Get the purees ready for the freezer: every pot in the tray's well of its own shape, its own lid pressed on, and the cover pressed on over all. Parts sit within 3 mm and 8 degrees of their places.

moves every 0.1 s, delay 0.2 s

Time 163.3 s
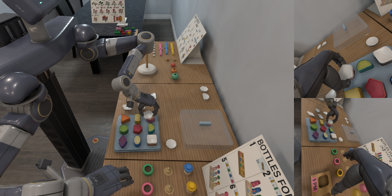C544 R469636296500600501567500574096t515488623i521606624m504606625r487607622l472604602e385618279 L498669398502600501401502486045t515484624i524424625m506425625r490457556l478458551e496602468

Re502502499 L476500478500507501500
L480504482500505500500e500504474
L486510488
L493510494499501500500
L497509499
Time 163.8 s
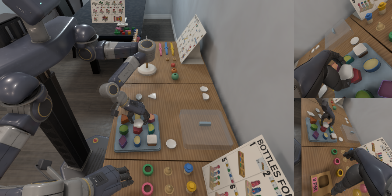C544 R469636296500600501567500574096t515488623i521606624m504606625r487607622l472604602e385620279 L487670385502600501400503496045t515484624i524424625m506425625r490457556l478458551e497605452

L500505501
hold
L499500501
hold
hold
Lt500482497i498510498
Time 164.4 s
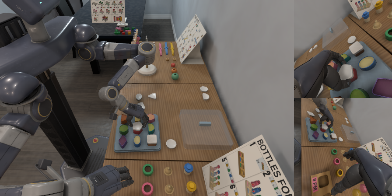C544 R469636296500600501567500574096t515488623i521606624m504606625r487607622l472604602e385619279 L486674384502600501400502497045t515484624i524424625m506425625r490457556l478458551e497607449

L499500501
L499501501
L499502501499500500500
L499502500
hold
L499501501
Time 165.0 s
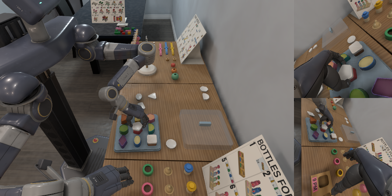C544 R469636296500600501567500574096t515488623i521606624m504606625r487607622l472604602e385619279 L485675384502600500400502497045t514484624i524425625m506425625r490457556l478458551e497608449

L500501501
L500501501
L500501501
hold
L499501501
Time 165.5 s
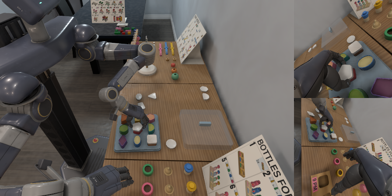C544 R469636296500600501567500574096t515488623i521606624m504606625r487607622l472604602e385619279 L485675384502600500400502497045t514484624i524425625m506425625r490457556l478458551e497608449

hold
L499501501
hold
L499501502
hold
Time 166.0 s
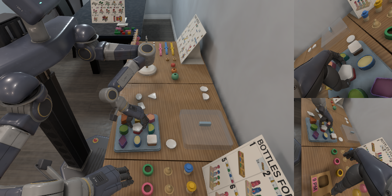C544 R469636296500600501567500574096t515488623i521606624m504606625r487607622l472604602e385619279 L485676384502600500400502497045t514484624i524425625m506425625r490457556l478458551e497609449

L500500501t502482497
L500501500
hold
L499501501
L499501501
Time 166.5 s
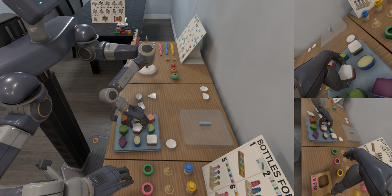C544 R469636296500600501567500574096t515488623i521606624m504606625r487607622l472604602e385619279 L485677384502600500400502497045t514485624i524425625m506425625r490457556l478458551e497609449

hold
L499501501
hold
L499501501
L499502501
hold
L499499501
hold
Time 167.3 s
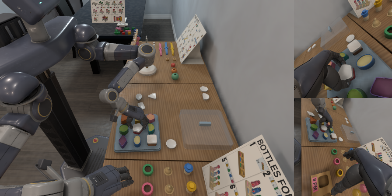C544 R469636296500600501567500574096t515488623i521606624m504606625r487607622l472604602e385619279 L485677384502600500400502497045t514485624i524425625m506425625r490457556l478458551e497610449

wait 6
L499501501
hold
L500501501
L500502501
hold
Lt503482498
L500503502
hold
hold
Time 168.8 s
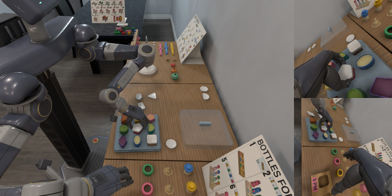C544 R469636296500600501567500574096t515488623i521606624m504606625r487607622l472604602e385619279 L485677384502600500400502497045t515485624i524425625m506425625r490457556l478458551e497610449

Lt502481497m501507499
L500504502
hold
L500505501
hold
L499505502
L499506502
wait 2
L500506501
hold
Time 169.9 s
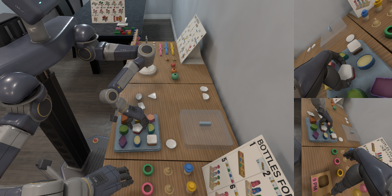C544 R469636296500600501567500574096t515488623i521606624m504606625r487607622l472604602e385619279 L486678384502600499400502497045t515485624i524425625m507425625r490457556l478458551e497610450

hold
hold
L500507502
hold
L500500501500500500500
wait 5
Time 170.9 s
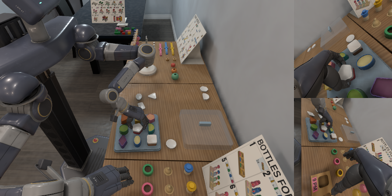C544 R469636296500600501567500574096t515488623i521606624m504606625r487607622l472604602e385619279 L486678384502600500400502497045t515485624i524425625m507425625r490457556l478458551e497610450

L499501501t501482497i498508499m500506499
Lt501491499i499504499m500503499
Lt500501500i500501500m500501500
Lt500502500i500499500m500499500
Lt500503500i500497500m500497500
Lt500502500i500497500m500496500
hold
Lt501500500i500498500m500497500r500501501l500501501
Lt500499500r500501502
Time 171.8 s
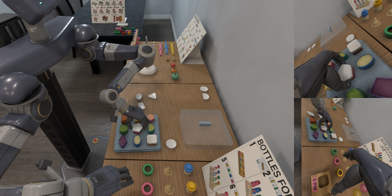C544 R469636296500600501567500574096t515488623i521606624m504606625r487607622l472604602e385619279 L485678384502600500400502497053t515489624i524422625m506421625r490457556l478458551e497610449

L500498501i500498500r500502506l500501504e501503501
L500495501t500499500r500501504l500501504
L500490502t500499500r500503505l501501506
L503483504r500502503
L508481506t500499500i500501500r500500505l501501504
L519485513t500494500i500503500m500502500r500499502l500500501
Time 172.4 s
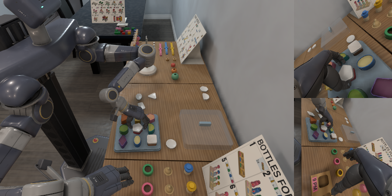C544 R470636296500600500567500574096t515488623i521606624m504606625r487607622l472604602e386620278 L486676384502600500400502497054t515488624i524420625m506419625r490459561l478460556e497610450

L528491519500501500500t500499500i500500501m500500501r500499502l500500501e499486535
L532496522t500495500i500502500m500502500
L533500523500501500500t500501500i500499500m500501500
L533501522m500501500
L534500521500501499500i500499500e492493531
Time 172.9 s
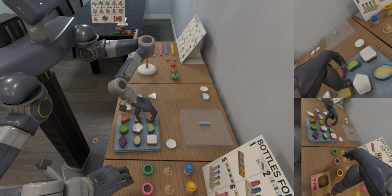C544 R470635296500600501567500574096t515488623i521606624m504606625r487607622l472604602e385619279 L497669392502600500400502498050t515485624i524421626m506420626r491460565l479461559e496604465

L533499521
L532499521500501500500
L532499521500501500500
L533500521e491496521
L533500520500501500500
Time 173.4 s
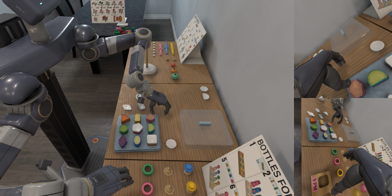C544 R469636296500600501567500574096t515488623i521606624m504606625r487607622l472604602e385619279 L516669404502600500400502500050t515485624i524421625m506421626r491460566l479461559e492601482

L533500520
L533499520499501499500e493498513
Re502502499 L533500520499501499500
L533500521500501499500e495500508
L533499521500501500500
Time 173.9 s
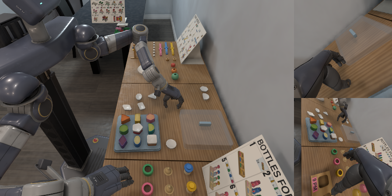C544 R470635296500600501567500574096t515488623i521606624m504606625r487607622l472604602e385619279 L534669415502600500400502502050t515485624i524421625m506421626r491460566l479461559e487600492

L534498521500501500500
L532501521
L532499521500501499500e500502501
Re501501499 L533498521
L533499521500501499500e502504496
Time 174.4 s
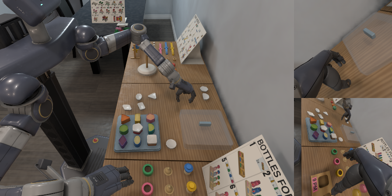C544 R469636296500600500567500574096t515488623i521606624m504606625r487607622l472604602e385620279 L553670426501600500400501504050t515485624i524421625m506421626r491460566l479461559e485601495

Re502502498 L533499521
L534497522500501499500
L533499522
L532501521500501500500
L532500520
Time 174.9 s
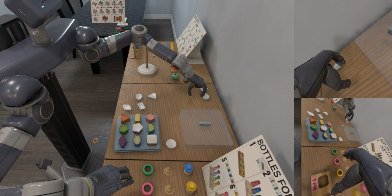C544 R470635296500600500567500574096t515488623i521606624m504606625r487607622l472604602e386620278 L572669438502600500400502506050t515485624i524421625m506421626r491460566l479461559e486602493

L531502520500501499500
L529507519
L520519514
L511529508501501500500
L505529504
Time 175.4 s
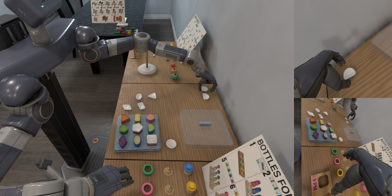C544 R470636296500600500567500574096t515488623i521606624m504606625r487607622l472604602e385620278 L590671450502600500400502508050t515485624i524421625m506421626r491460566l479461559e490610484

L501524502500500499500e501511490
L499515500
L499508500
L498504500
hold
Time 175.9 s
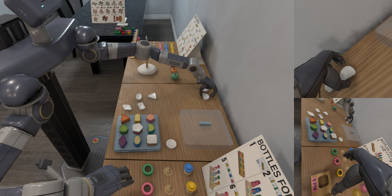C544 R469636296500600500567500574096t515488623i521606624m504606625r487607622l472604602e385620279 L593685452502600500400502508050t515485624i524421625m506421626r491460566l479461559e492618477

hold
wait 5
Lt500498500i500501500m500501500
L499500501t500492499i500503500m500504499r500500499l500500499
Lt500498500i500501500m500501500r499500500l500500501
L499500501t500492499i499504500m500504499r500500499l500500499
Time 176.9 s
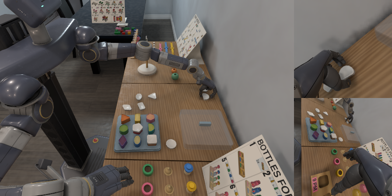C544 R469636296500600500567500574096t515488623i521606624m504606625r487607622l472604602e385620279 L593686452502600501400502508048t515485624i524421625m506421625r490460566l479461559e492618478

Lt500501500i500502500m500501500r500500501l500500501
L499500500t500497500i500502500m500502500l501500500
Li500503500m500502500
Lt500497500i500504500m500504500
Lt500497500i500504500m500504500
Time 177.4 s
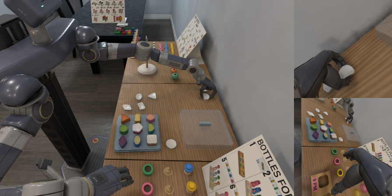C544 R469636296500600500567500574096t515488623i521606624m504606625r487607622l472604602e385620279 L593686452502600500400502508039t515479624i524425625m506425625r490460566l479461560e492619477

Lt500501500i500504500m500504500
Lt500497500i500501500m500501500
Lt501490498i500503499m500503499r500500498l500500498
Lt501482496i499505499m500505498r500500497
Li499507499m500507498l500500497
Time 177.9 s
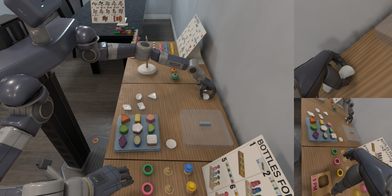C544 R469636296500600500567500574096t515488623i521606624m504606625r487607622l472604602e385620279 L593686452502600500400502508035t515478624i524428625m506428625r490460566l479461559e492619477

Lt501484496i499509498m500509497r500500497
Lr500500497l501500498
Lr500500497l501499498
Lr500500497l500499498
hold
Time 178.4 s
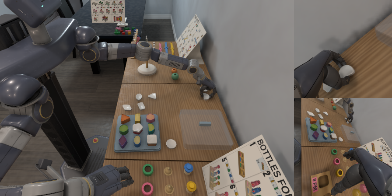C544 R469636296500600500567500574096t515488623i521606624m504606625r487607622l472604602e385620279 L593686452502600500400502508033t515476624i524428625m507428625r491460561l479460555e492619477

L498498501r500499497l500500498
L498495501
L498490501l500499498
L498484501
L498478501r499499499l500499499
L497471500
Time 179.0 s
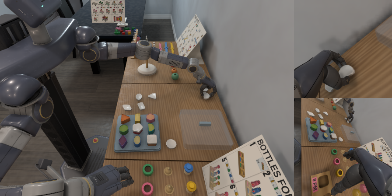C544 R470636296500600500567500574096t515488623i521606624m504606625r487607622l472604602e385620279 L593683452502600501400502508033t515476624i524428625m507428625r491459557l479459552e492617478

L495468497
L487474491500499500500r500499499l500500499
L478484485e495482516
Re502500500 L472493482500499500500
L470498480500499501500e494489512
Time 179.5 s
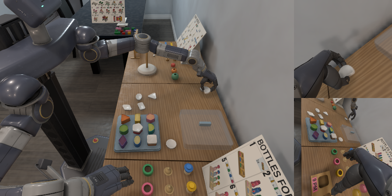C544 R469636296500600500567500574096t515488623i521606624m504606625r487607622l472604602e385620279 L589669449503600501400503507033t515476624i524429625m507428625r490458556l478458551e490610484

L471498479500499500500
L471500479500499501500
L471498479499499501500
L470500480
L471500480500499500500
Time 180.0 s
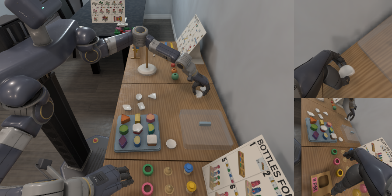C544 R469636296500600501567500574096t515488623i521606624m504606625r487607622l472604602e386620278 L574668437502600501400502505033t515476624i524429625m507428625r490458556l478459551e487603491

L471500480500498500500e501492498
L471500481
L471500480
L471502481500499501500
L471501481e504496493
